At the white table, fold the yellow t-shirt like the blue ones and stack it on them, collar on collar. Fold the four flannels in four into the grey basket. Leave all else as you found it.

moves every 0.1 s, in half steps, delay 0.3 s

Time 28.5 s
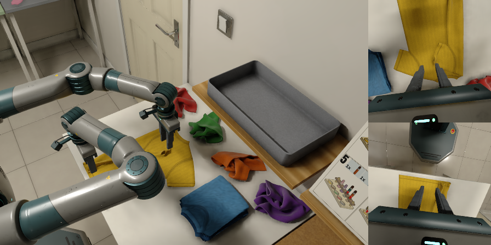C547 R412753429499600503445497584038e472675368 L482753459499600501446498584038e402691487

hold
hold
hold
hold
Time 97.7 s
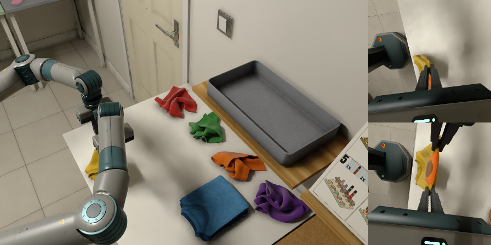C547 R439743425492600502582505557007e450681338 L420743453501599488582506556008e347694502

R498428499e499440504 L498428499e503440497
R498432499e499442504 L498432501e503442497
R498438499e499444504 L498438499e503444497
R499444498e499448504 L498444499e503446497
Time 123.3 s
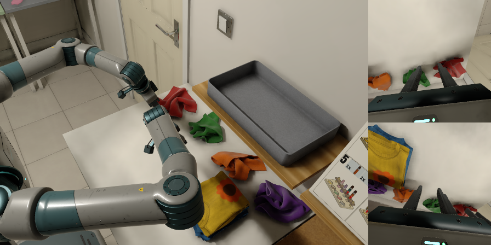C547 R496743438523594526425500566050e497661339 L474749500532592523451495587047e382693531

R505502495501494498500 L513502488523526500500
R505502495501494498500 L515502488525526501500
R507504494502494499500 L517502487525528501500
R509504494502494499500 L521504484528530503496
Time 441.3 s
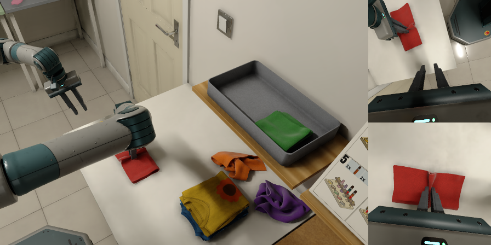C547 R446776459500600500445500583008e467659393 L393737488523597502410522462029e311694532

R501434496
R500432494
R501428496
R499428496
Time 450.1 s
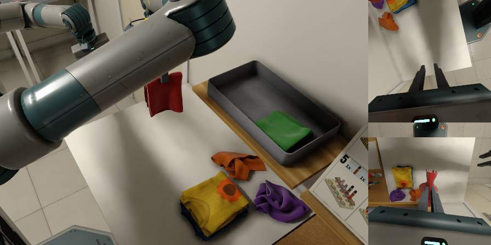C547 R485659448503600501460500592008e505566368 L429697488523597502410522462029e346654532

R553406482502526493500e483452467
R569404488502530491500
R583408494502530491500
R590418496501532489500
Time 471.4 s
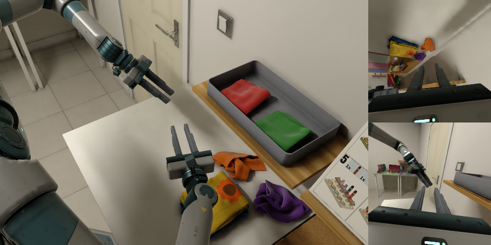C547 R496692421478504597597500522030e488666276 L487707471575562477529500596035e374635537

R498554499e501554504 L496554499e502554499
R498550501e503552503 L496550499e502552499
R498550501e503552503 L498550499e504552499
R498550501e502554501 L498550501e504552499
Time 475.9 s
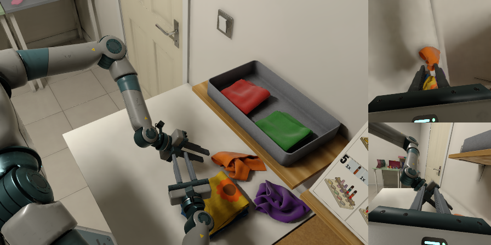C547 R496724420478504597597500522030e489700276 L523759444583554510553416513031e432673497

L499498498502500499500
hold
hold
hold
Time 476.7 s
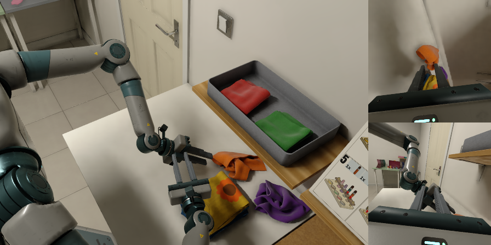C547 R496724420478504597597500522030e489700275 L525760443584553512552415507035e434673494

L517510502501500496500
L518512504501500496504
L520512505
L522512504501500496504
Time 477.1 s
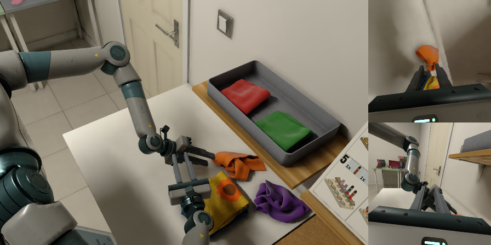C547 R496724420478504597597500522030e489700275 L528762443585552512551415507038e434677493

L524512504
L526510503500500494504
L528510503
L528510503
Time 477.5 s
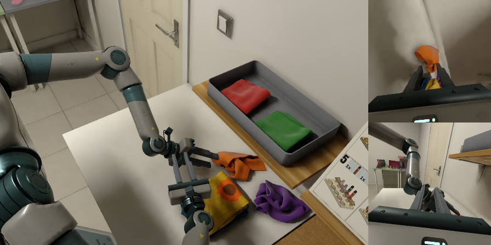C547 R496724420478504597597500522030e489700275 L531765444586550512550413507046e434680491

L528508505501500496500
L528508505
L526506505
L526506505499500498505
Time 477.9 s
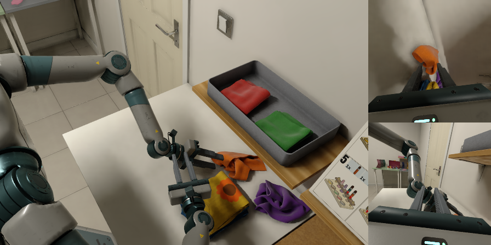C547 R496724420478504597597500522030e489700275 L537767445587548512548412507050e435683489

L526504503
L524506504500500500497e511504478
L521504503e511502478
L520504505e509502481
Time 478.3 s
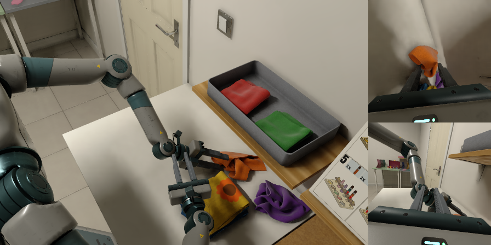C547 R496724420478504597597500522030e489700275 L542768445587547512546412507055e435685486

L518504504e506506484
L513504503e505508486
Le502506491
hold
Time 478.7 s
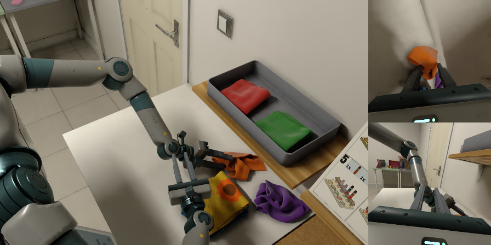C547 R496724420478504597597500522030e489700276 L546769446587547512547412506052e437685483

hold
hold
hold
hold
L499498502
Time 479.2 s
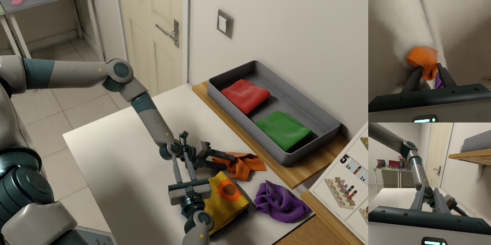C547 R496724420478504597597500522030e489700275 L547770446587547512547412506052e437686483

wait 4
L500494500
L502490499499500498500
L506490498
L508492500
L510494499
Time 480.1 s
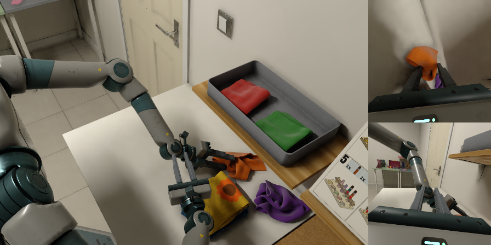C547 R496724420478504597597500522030e489700276 L547770446587547512547412506052e437686483

L513496501
L511496501
L511498501
hold
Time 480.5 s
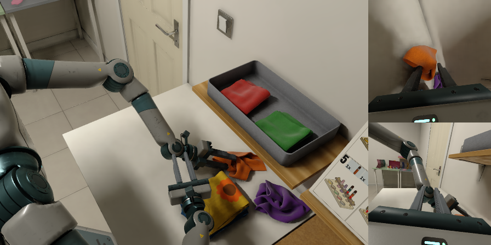C547 R496724420478504597597500522030e489700276 L549769446588547512546412507052e438686482

L502498501
hold
hold
hold
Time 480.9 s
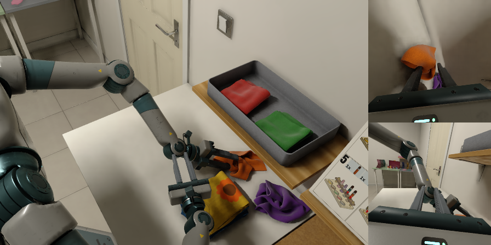C547 R496724420478504597597500522030e489700275 L551769446588547512546412507052e438686480

L496500501500500500493
L494502500500500500485
L494504500
L494506500500500500490
L494506502500500500490
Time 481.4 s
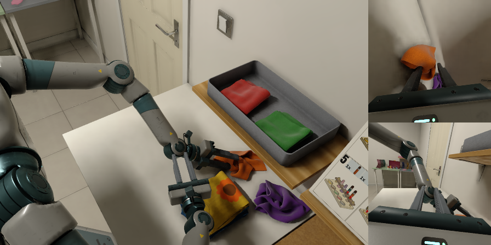C547 R496724420478504597597500522030e489700275 L551769446588547512546412507037e438686480

L494506500500500500494
L494506500
L494506500500500500492
L494506500
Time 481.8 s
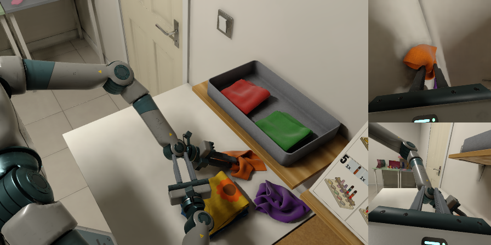C547 R496724420478504597597500522030e489700275 L550770446588547512546412507021e438687480

L496506499500500500495e504502491
L496506499
L496504499500500500495
L494506502
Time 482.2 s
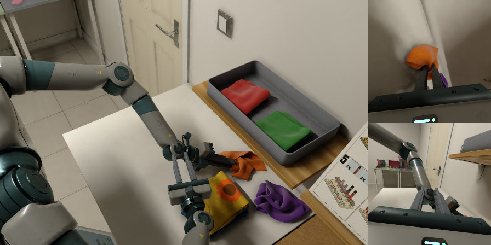C547 R496724420478504597597500522030e489700275 L550772446587547512547412507007e437689480

L494504502
hold
hold
hold
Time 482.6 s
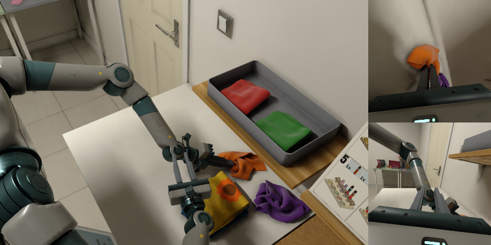C547 R496724420478504597597500522030e489700276 L549773446587547512547412507004e438689479

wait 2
L494486510500502500500
L489478522501506502500
L484470533
L481470536499508504500
L475474540499508504500
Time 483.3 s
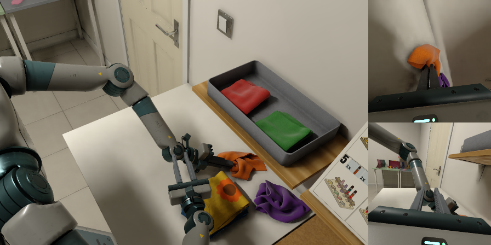C547 R496724420478504597597500522030e489700276 L549772447587547512547412506004e437688481

L475474544500508506500
L470480550500508506500e482462548
L469480554500508506500e480460549
L464482557500508506500e475460552
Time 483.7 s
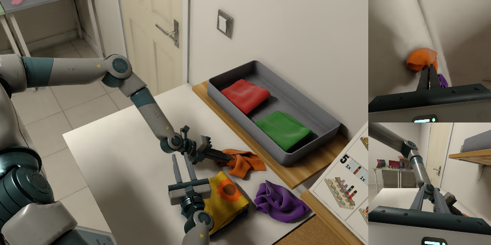C547 R496724420478504597597500522030e489700276 L546768453587549508549413504004e434682490

L462480560500508506500
L459478563500508506500
L457476563498508509500
L455474564499504511500e461458554
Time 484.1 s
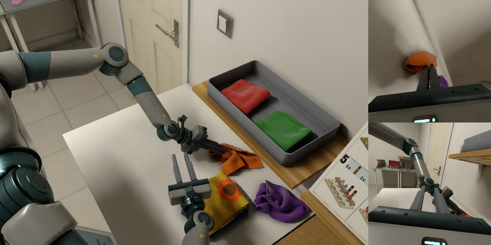C547 R496724420478504597597500522030e489700275 L540765463585552504552415502004e430675499

L452468567497496513500e465450549
L446464568498490517500e468440544
L441458572497486519500e464438545
L435454573497484519500e457438547
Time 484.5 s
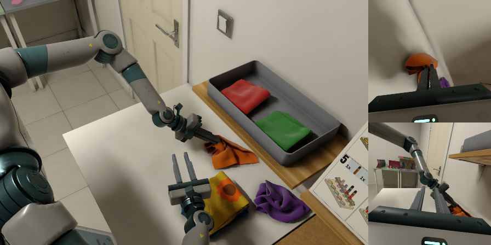C547 R496724420478504597597500522030e489700275 L534762472583556501556417501004e423668509

L433450574497482519500e458434542
Re501502504 L431446568497480521500e457434539
Re501504504 L434442563497480521500e461430531
L437442552497480521500e466438526
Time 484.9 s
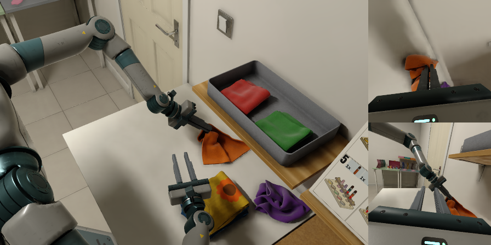C547 R496724420478504597597500522030e489700275 L524754486576565508565424508003e416658517

L443440542496480522500e472430518
L449440532493474520500
L454440523491470519500
L457438516491464519500
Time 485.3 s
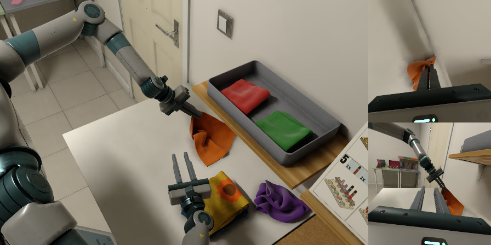C547 R496724420478504597597500522030e489700275 L513745495566573515571432517003e409647523

L458436511488462518500
L456434508488462518500
L456432506488462516500
L457430503488462516500
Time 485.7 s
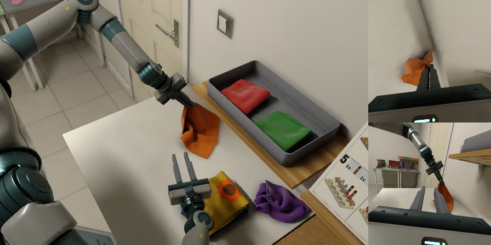C547 R496724420478504597597500522030e489700275 L506735499555581522573441534003e408636523

L457430503488460518500e502440483
L456432499486460518500e503442481
L458434497486460518500
L457434493488460516500
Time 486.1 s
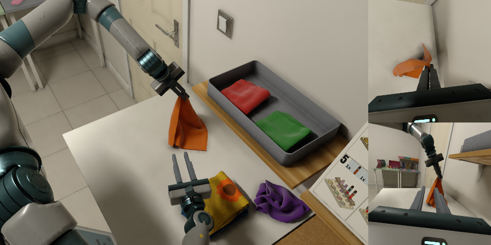C547 R496724420478504597597500522030e489700275 L500725499544586526570449551003e406626521

L459436492488462516500
L458438489488462516500
L461442486488462516500
L462444483487462514500
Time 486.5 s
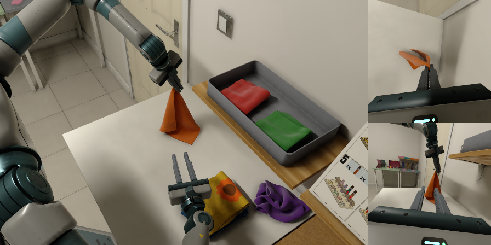C547 R496724420478504597597500522030e489700275 L494714499529592527560460569003e406617518

L464446481486462510500e500470485
L467448478487462506500
L469450477486462504500
L470454475488462501500
